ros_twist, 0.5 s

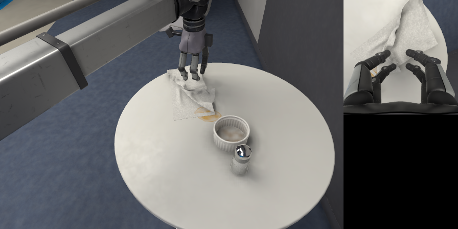R 648 719 55, -1 -2 -100, 44 90 -3, 32, tips 18 -29 147, 18 19 147, -18 19 147, -18 -19 147. Camera 629 147 492, -9 67 -74, 99 2 -10

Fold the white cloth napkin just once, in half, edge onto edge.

twist: {linear: {x: 0.000, y: -0.001, z: 0.000}, angular: {x: 0.00, y: 0.00, z: 0.03}}
gripper: {position: 0.007}
thumb: {thumb_x: 0.000, thumb_y: 0.022, thumb_z: -0.002}
index: {index_x: 0.000, index_y: -0.009, index_z: -0.003}
middle: {middle_x: 0.000, middle_y: -0.011, middle_z: -0.003}
ring: {ring_x: 0.000, ring_y: 0.010, ring_z: -0.003}
